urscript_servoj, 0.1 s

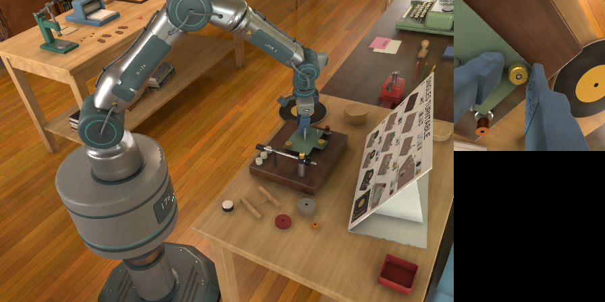R joints -24 41 92 18 46 -1, 565 301 73, -5 22 -97, -22 95 23, 29. Torso joints 133. Base. Camera 663 -803 876, -25 73 -63, 97 24 -10
servoj([-0.4217, 0.7104, 1.6023, 0.3157, 0.8049, -0.0231])
rq_move(174)
set_torso([0.133])
set_base([0.000, 0.000, 0.0000])

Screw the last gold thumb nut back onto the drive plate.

servoj([-0.4216, 0.7633, 1.5039, 0.2798, 0.9673, -0.5089])
set_base([0.000, 0.000, 0.0005])
